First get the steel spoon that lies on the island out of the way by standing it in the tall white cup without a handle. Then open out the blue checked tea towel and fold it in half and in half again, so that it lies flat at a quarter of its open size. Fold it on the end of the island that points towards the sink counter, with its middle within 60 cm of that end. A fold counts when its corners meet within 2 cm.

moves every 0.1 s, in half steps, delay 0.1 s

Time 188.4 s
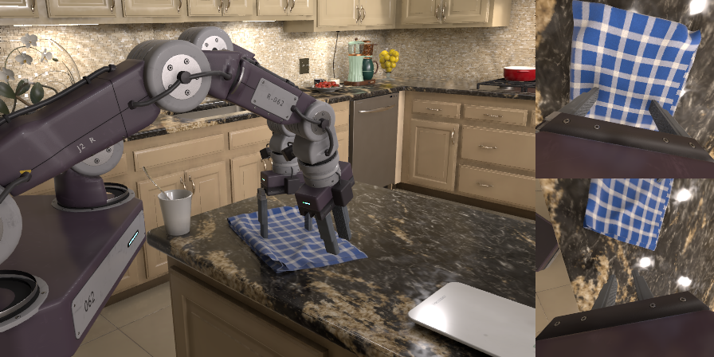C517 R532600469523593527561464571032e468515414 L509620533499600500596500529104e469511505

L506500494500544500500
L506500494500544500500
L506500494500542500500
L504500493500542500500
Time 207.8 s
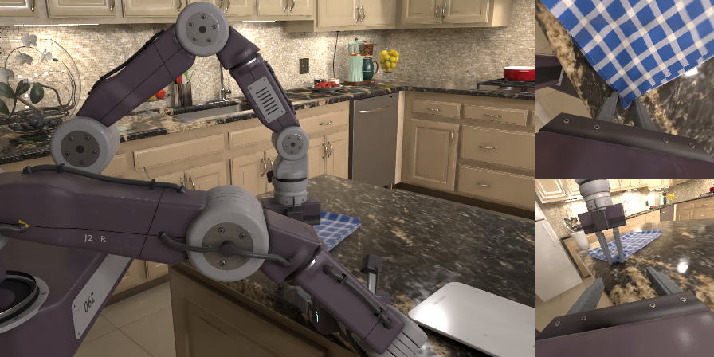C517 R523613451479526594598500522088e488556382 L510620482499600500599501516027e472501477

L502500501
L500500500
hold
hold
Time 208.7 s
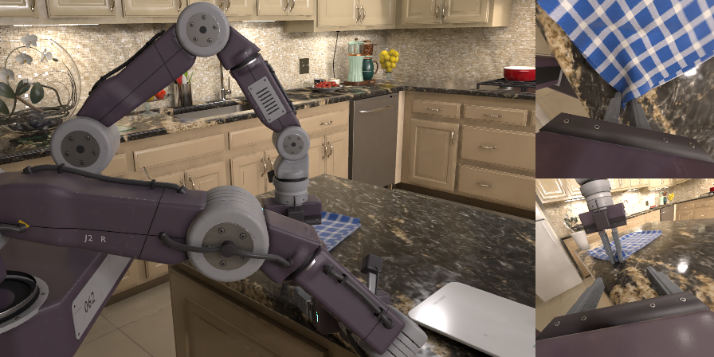C517 R523613451479526594598500522088e488556382 L510620483500600500599500516017e472501477

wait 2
L497500501500500500493
L498500499500500500491
L498500499500500500491
L500500500500500500495
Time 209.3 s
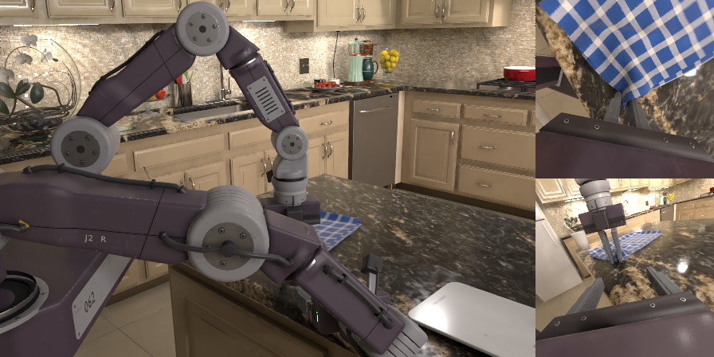C517 R523613451479526594598500522088e488556382 L509620483500600500599500516007e472501477

hold
hold
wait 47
L498498499
L497492501
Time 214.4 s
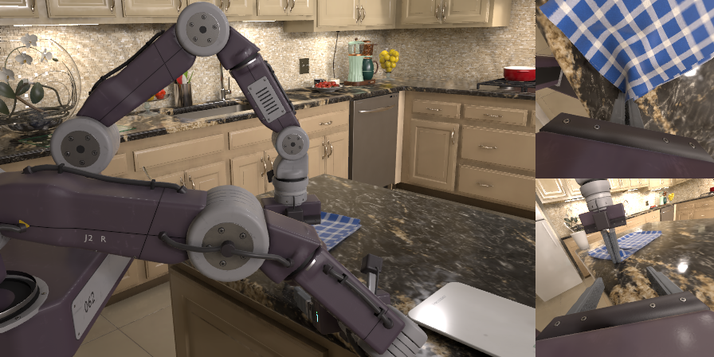C517 R523613451479526594598500522088e488556382 L510620483500600501599500516004e472501477

L497484501
L497478505
L496476507
L495478509
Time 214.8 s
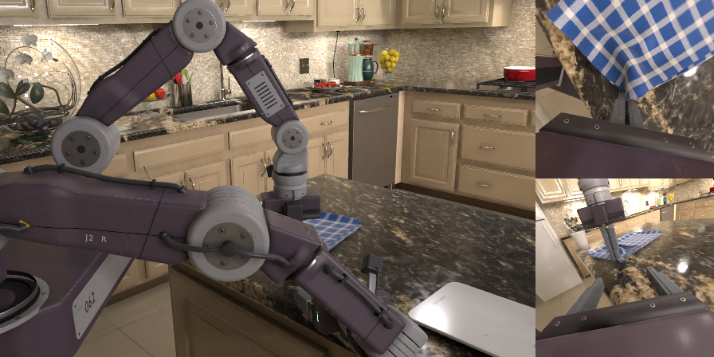C517 R523613451479526594598500522088e488556382 L509616484500600500599500516004e470498478

L497480510
hold
hold
hold
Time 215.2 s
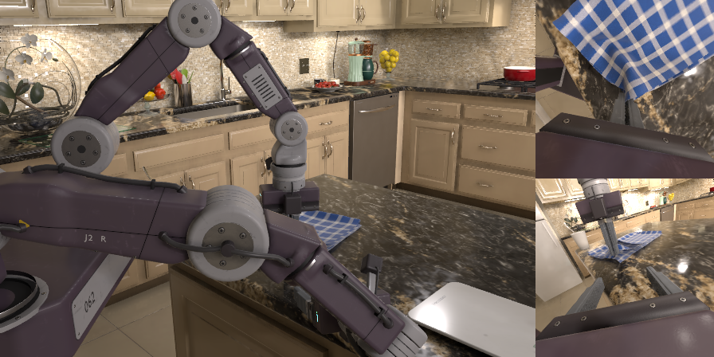C517 R523613451479526594598500522088e488556382 L509614485500600500599500516004e468497478

L498498499
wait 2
L502502497500500500510
L505506496500500500526
L503506495
L500500496498500499540
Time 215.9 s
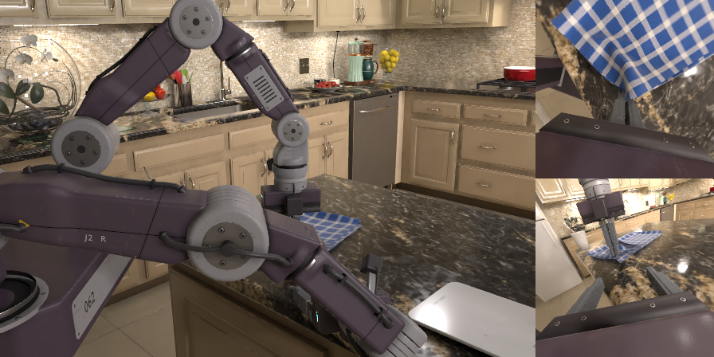C517 R523613451479526594598500522088e488556382 L510615485499600500599501516024e469498478

L499492497498500499522
L497488496500500500522
L498484495
L498482495
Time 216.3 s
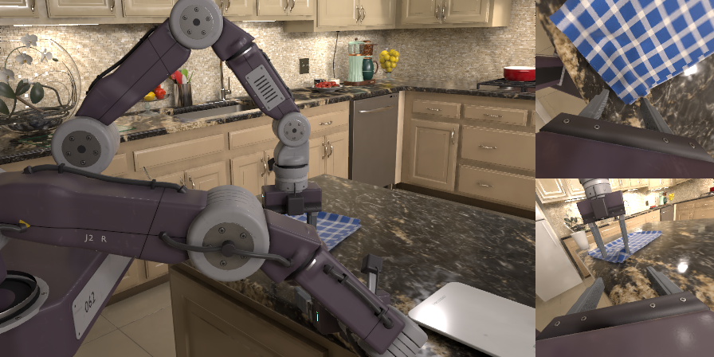C517 R523613451479526594598500522088e488556382 L510614484499600500599501516071e468497478

L497486496
hold
L498498499
hold
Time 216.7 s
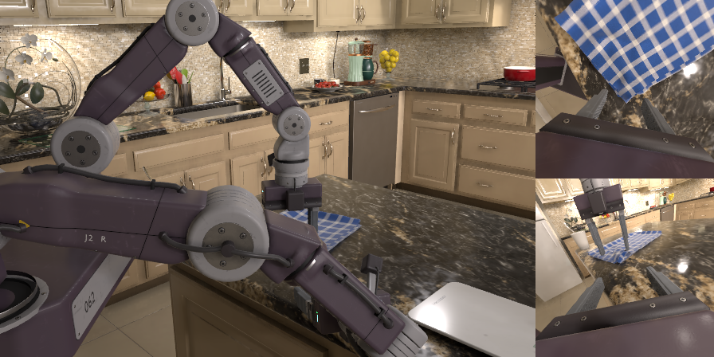C517 R523613451479526594598500522088e488556382 L510612484499600500599501516071e468496477

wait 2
L492500498501516498462
L484502496501534498500
L478506495500548500500
L473512494500556500500
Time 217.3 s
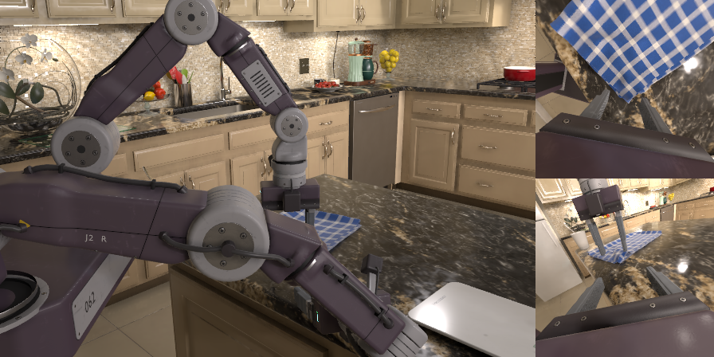C517 R523613451479526594598500522088e488556382 L508612483500600500600500499034e467495477

L472516493500558500500
L473516494500558500500
L475516495500552500500
L480514496500540500500
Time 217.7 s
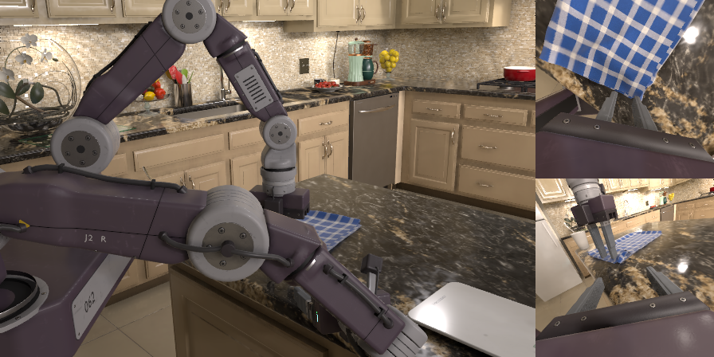C517 R523613451479526594598500522088e488556382 L503616482500600500591500458033e467495477

L489508496500522500500
hold
hold
hold
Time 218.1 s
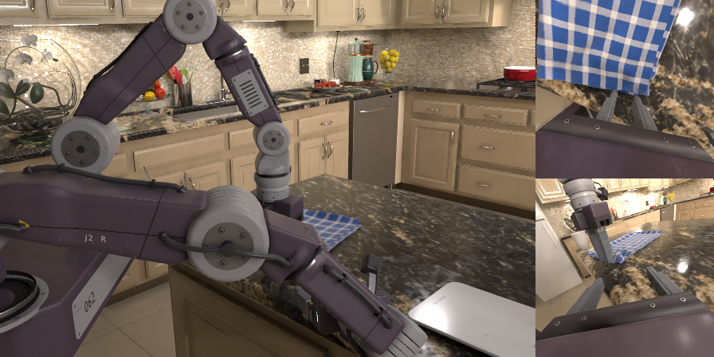C517 R523613451479526594598500522088e488556382 L501618482500600500584500446033e467495477

hold
hold
L497500501
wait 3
L498504499
L498512499
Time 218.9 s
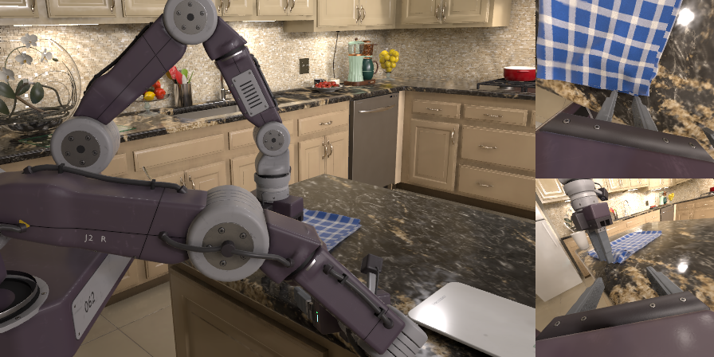C517 R523613451479526594598500522088e488556382 L501618482500600500584500446033e467496477

L498512499
L498508499
L498504499
L496502500500500500490
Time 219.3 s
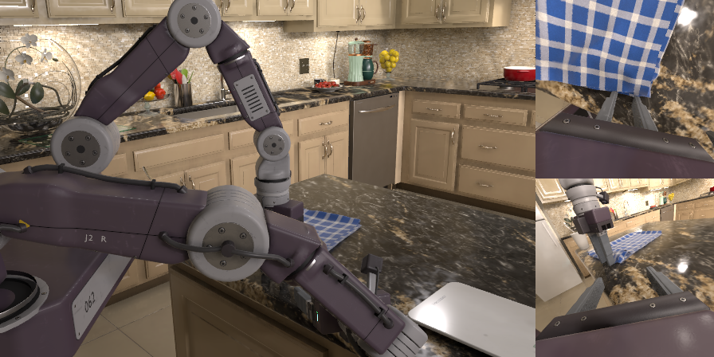C517 R523613451479526594598500522088e488556382 L501620482500600500584500446033e469497477

L495502502
L495502502500500500490
L494502503500500500493
L491502504499500502490
